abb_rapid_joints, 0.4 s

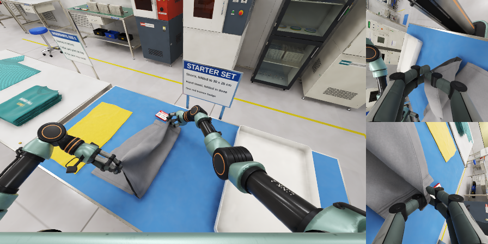R joints 44 -16 33 37 -51 -45, 687 88 100, 36 68 -64, 66 30 69, 0, tips 0 -6 146, 12 5 147, -12 5 148. L joints -6 54 110 110 -97 -72, 330 261 235, -28 -77 -57, -7 61 -79, 0, tips 0 4 142, 12 -2 143, -12 -7 145. Torso joints 799. Base. Head 0 50. Camera 134 10 756, 64 0 -77, 0 -100 1
T_ROB_R: MoveAbsJ [43.9,-15.5,33.0,36.7,-51.3,-44.8], vmax, fine, tool0;
T_ROB_R: g_MoveTo 0.0;
T_ROB_R: Set_thumb [0.0,-6.0,146.3];
T_ROB_R: Set_index [11.5,5.1,146.9];
T_ROB_R: Set_middle [-11.5,5.0,147.7];
T_ROB_L: MoveAbsJ [-5.9,54.4,109.6,109.7,-96.6,-71.7], vmax, fine, tool0;
T_ROB_L: g_MoveTo 0.0;
T_ROB_L: Set_thumb [0.0,3.7,142.3];
T_ROB_L: Set_index [11.5,-1.9,143.1];
T_ROB_L: Set_middle [-11.5,-6.8,145.4];
Set_torso [798.9];
Set_base [0.0,0.0,0.0];
Set_head [0.1,50.1];

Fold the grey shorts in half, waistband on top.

T_ROB_R: MoveAbsJ [44.1,-15.5,32.6,36.9,-51.1,-44.9], vmax, fine, tool0;
T_ROB_R: Set_thumb [0.0,18.6,131.8];
T_ROB_R: Set_index [11.5,-13.1,137.5];
T_ROB_R: Set_middle [-11.5,-15.2,137.4];
T_ROB_L: MoveAbsJ [-5.9,54.4,109.6,109.7,-96.6,-71.9], vmax, fine, tool0;
T_ROB_L: Set_thumb [0.0,-9.9,134.9];
T_ROB_L: Set_index [11.5,6.9,138.7];
T_ROB_L: Set_middle [-11.5,8.2,138.2];
Set_base [4.6,10.4,0.0];
